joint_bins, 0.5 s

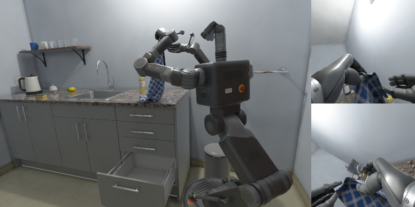R joints 84 12 -41 106 18 -67 136, 553 52 1348, 43 89 14, 90 -44 0, 39, tips 15 20 124, 21 74 125, 4 74 126, -12 75 122, -28 77 109. L joints 107 32 -51 110 22 -83 67, 542 120 1400, 89 -17 -42, -45 -17 -88, 0, tips 9 -38 124, 17 -51 125, 2 -51 127, -13 -47 121, -28 -49 110. Torso joints 250. Camera -811 829 1250, 88 -41 -24, -43 -90 -6

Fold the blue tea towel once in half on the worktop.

128 128 128 128 128 128 128 105 128 128 128 128 128 128 128 128 128 128 128 128 128 128 128 122 124 138 127 130 116 148 0 128 128 128 128 128 128 128 128 128 128 128 128 128 128 128 128
